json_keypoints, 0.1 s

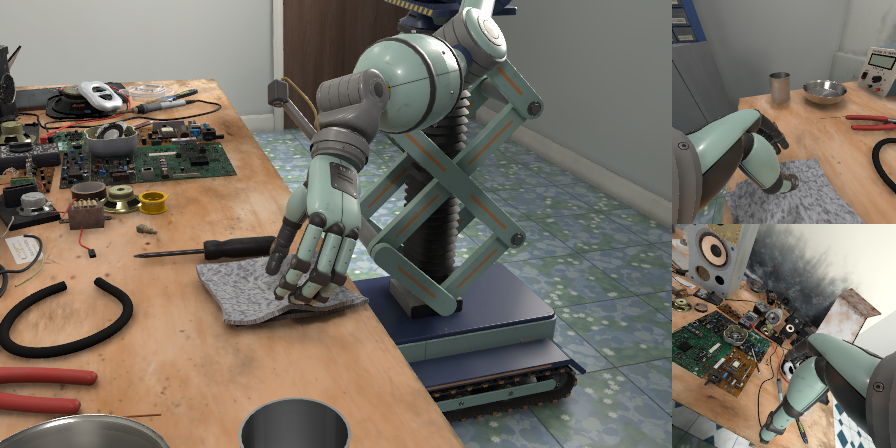R 506 31 278, 0 0 -100, 100 0 0, 96, tips 15 -12 123, 21 106 124, 4 106 125, -13 107 122. L 573 813 52, 51 2 -86, 3 -100 -1, 41, tips 15 -19 124, 21 -75 126, 4 -75 125, -13 -75 122. Camera 721 1451 404, -28 -87 -41, -95 30 2
{"right": {"points": [505.8, 30.6, 397.8, 447.7, 30.5, 277.8, 563.7, 30.5, 277.8], "thumb": [14.9, -12.0, 123.1], "index": [21.1, 105.6, 124.2], "middle": [3.9, 106.3, 125.3], "ring": [-12.6, 106.7, 121.6]}, "left": {"points": [512.0, 810.5, 155.4, 573.4, 782.4, 51.7, 571.9, 843.1, 52.1], "thumb": [15.2, -19.0, 124.1], "index": [21.1, -74.7, 125.6], "middle": [3.8, -74.6, 125.5], "ring": [-12.8, -75.2, 121.9]}}

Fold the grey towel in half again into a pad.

{"right": {"points": [505.8, 30.6, 397.7, 447.8, 30.5, 277.7, 563.8, 30.5, 277.7]}, "left": {"points": [513.1, 811.4, 137.4, 573.9, 783.8, 33.2, 572.4, 844.8, 34.0], "thumb": [14.9, -19.5, 124.6], "index": [20.7, -74.6, 126.1], "middle": [4.5, -74.2, 125.4], "ring": [-12.8, -75.2, 121.8]}}
